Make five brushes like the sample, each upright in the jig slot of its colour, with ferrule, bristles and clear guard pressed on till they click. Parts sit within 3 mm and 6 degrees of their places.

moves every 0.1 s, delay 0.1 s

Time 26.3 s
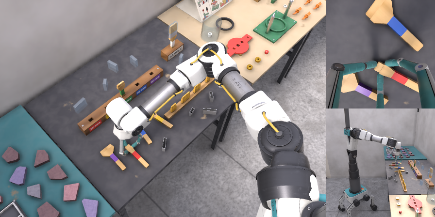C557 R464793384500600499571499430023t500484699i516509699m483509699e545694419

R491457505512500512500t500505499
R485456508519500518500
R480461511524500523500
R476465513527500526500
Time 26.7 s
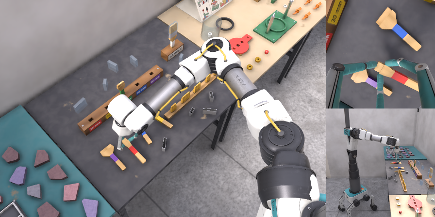C557 R460780387489599510570515431023t500485699i516509699m483509699e548690421

R473469515528500528500
R471471517528500528500m511496496
R470473518528500528500
R470474518528499528500
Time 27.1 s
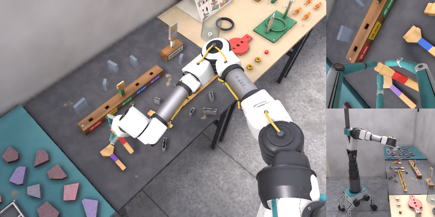C557 R450769394461584538560555441022t500485699i516509699m483509699e548693421

R469475519528499528500
R469476519529499529500
R468477520529500529500e484519489
R467478520529500529500
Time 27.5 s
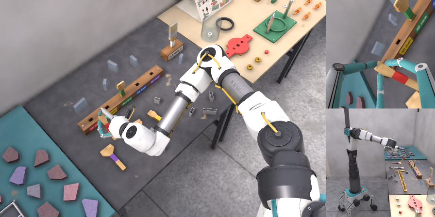C557 R438759402440553560538585463022t500485699i517508699m483509699e545699418

R467483519527499527500
R470493518523499523500
R477500514517499517500i488496496m511497497
R487501508510499510500
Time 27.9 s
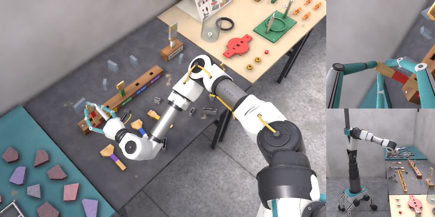C557 R428752408430517569513599488022t500485699i517508699m483509699e538705413

R495500503
hold
hold
hold
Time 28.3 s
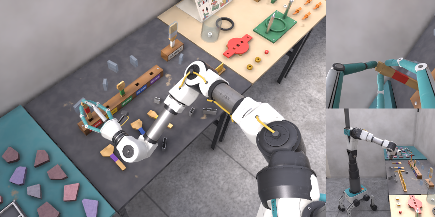C557 R423751411428501570501600500022t500485699i517509699m483510699e536708411

R501498499499500500500
R501499499498501499500t500504499i488497497
R501502499
R500505498
R500508498499500500500
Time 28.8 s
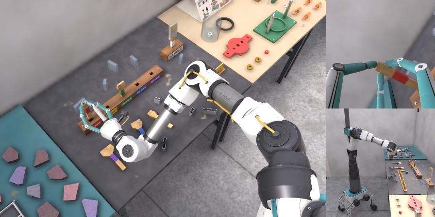C557 R423751411429502570501600499022t500485699i517509699m483510699e536708411

R500509498
R501511499
R501513498
R501515499
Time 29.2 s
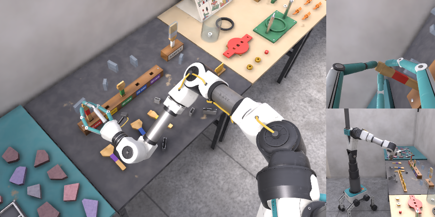C557 R423754411429503570502600498022t500485699i517509699m483510699e535710410

R501517499i488497496
R501517499
R501516499
R501512499t500503499
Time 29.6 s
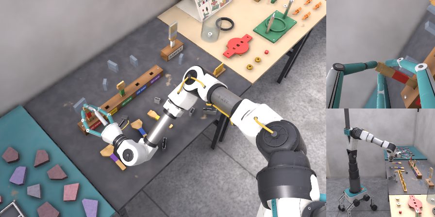C557 R423760411429503570502600498022t500485699i517509699m483510699e534713408

R501508500e496502497
hold
hold
R501500499
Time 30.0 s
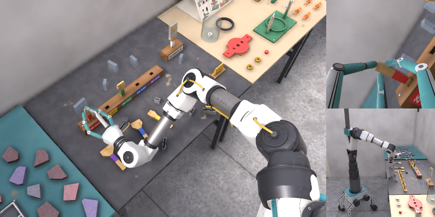C557 R423764411429503570501600498023t500485699i517509699m483510699e533714407

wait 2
R501499499t500502499i494499498m506499498
R502498497t500501500i500501500m500501500
R510497487497500497500t500499500i501501500m499501500
R518496477494500494500t500498500i501501500m499501500
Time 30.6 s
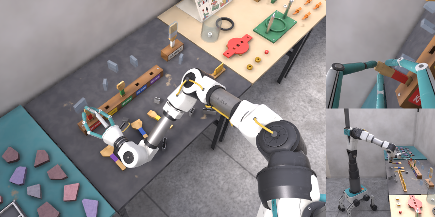C557 R423764411429503570502600498024t500484699i517509699m483509699e533714407

R522496471486501487500t500498500i501501500m498501500
R521497472480501480500t500493500i504503500m495503500
R518498474475501476500t500488500i509506500m491505500
R516500474473500473500t500484500i513508500m488508500
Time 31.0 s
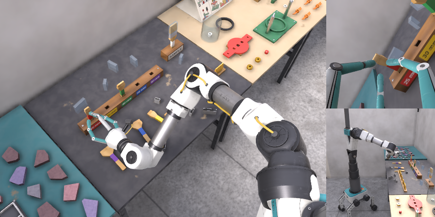C557 R429765404431520569514598485030t500480699i519510699m480511699e536711410

R513502474472500473500i509506500m491505500
R512503474472499473500
R511505474471499473500e499474507
R511506476471500472500
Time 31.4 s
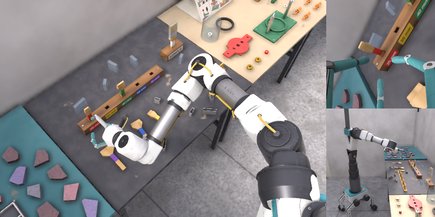C557 R434769396443559557541581458058t500465699i531518699m469518699e539703414

R511507476471500472500
R510508476471500472500
R510511477471500472500
R508514479472500472500
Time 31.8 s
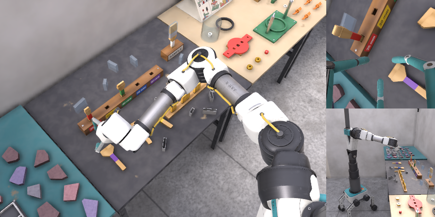C557 R439774386470591530563543435059t500464699i531518699m468518699e537696415

R506519483474500475500
R504522487478500480500
R503518491485500487500
hold
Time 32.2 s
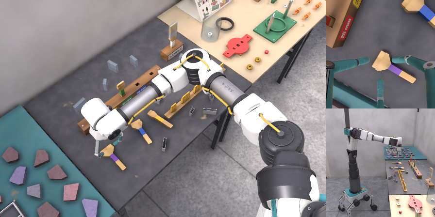C557 R442782380496600503570505429059t500464699i531518699m468518699e530695412

hold
R502499499
hold
hold
R501508500501501500500i499499500m501500500
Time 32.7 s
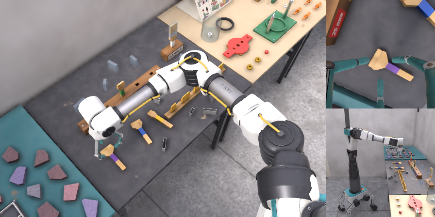C557 R443784379500600499570499428059t500464699i531518699m468518699e529696411

R501517501t500505500i493496499m507497499
R502522501t500501500i499499500m502500500
R502520500t500502500i497498500m503498500
R501516499t500499501i502501501m499501501
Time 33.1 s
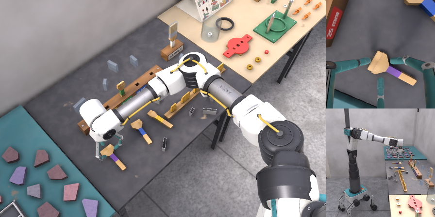C557 R443789379500600499569500428052t500467699i528516699m472516699e528698410

R500512499
hold
hold
hold
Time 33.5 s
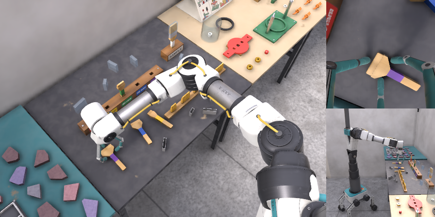C557 R443793380500600499569500428054t500466700i528516700m472517700e528700409

Rt500504500i497498500m502498500
R501499499t500506500i495497500m504497500
Rt500506500m504497500
Rt500506500i495497500m504497500
Rt500501500i495497500m504497500
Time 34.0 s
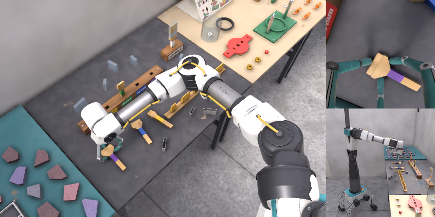C557 R443793379500600499569500428045t500472700i525514700m475515700e528700409

Rt500502499i498499499m501499499
Rt500507498i493496498m507496498
Rt500512497i489493497m512494497
Rt500513497i486491496m515492496
Rm514491496
Ri486491495
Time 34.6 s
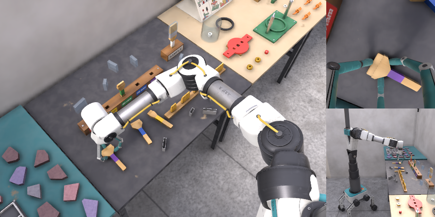C557 R443793380500600499569500428041t500474699i523514700m476514699e528700409

hold
hold
R501491499
R502483500
R504470504502500502500
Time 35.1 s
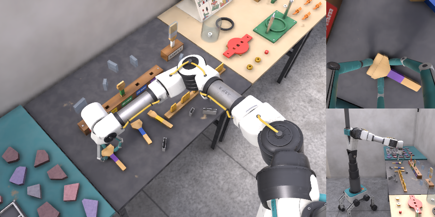C557 R443793380500600499569500428040t500474699i522514699m476514699e528700409

R508462511505500505500e516482514
R517459526511500511500
R526461542517500516500
R534467554521500520500
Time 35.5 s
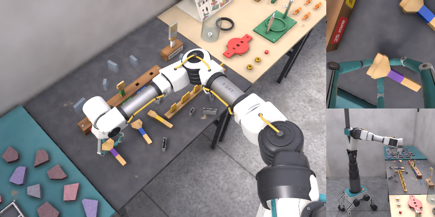C557 R444784382496600503569504428040t500474699i522514699m476514699e533695414

R537472561522500521500i487490496
R538476562523499522500
R538478562523499522500
R538479562524499522500
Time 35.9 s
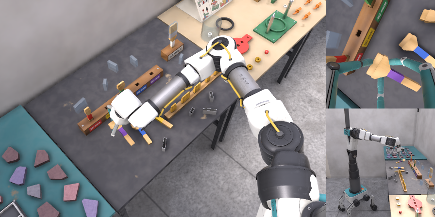C557 R454772404472592528564539434040t500474699i522514699m476514699e555690423

R538480563524499523500
R537481564524499523500
R536481564524499523500
R536481564524499522500
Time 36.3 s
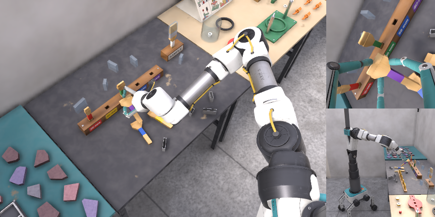C557 R463766424453575547552567446040t500474699i522514699m476514699e578684427

R536482564524499522500
R537483565524498522500
R537484564523498522500e521491497
R535486563523498521500
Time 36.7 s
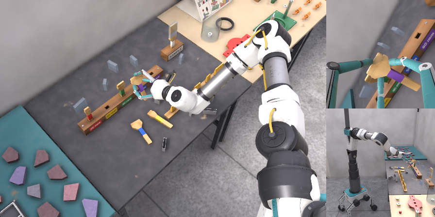C557 R475757450436542565529591470040t500474699i522514699m477514699e591676426

R532489559521498520500
R526498549518498517500i488489496m512490496
R519507536513499513500
R512508520
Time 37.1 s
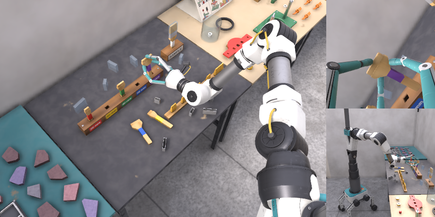C557 R486753471429510570508599494040t500474699i522514699m477514699e593677426

hold
hold
R501498499
hold
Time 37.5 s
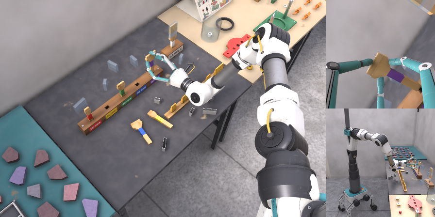C557 R489754476428501570501600500040t500474700i522513699m477514699e590680426

R500498499501500500500
hold
hold
R500499500501500501500
R500501500
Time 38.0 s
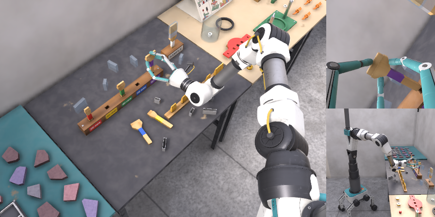C557 R488754476429501570501600501040t500474700i522513699m477514699e590680426

R500503500
R500504500
R501505499
R501507499
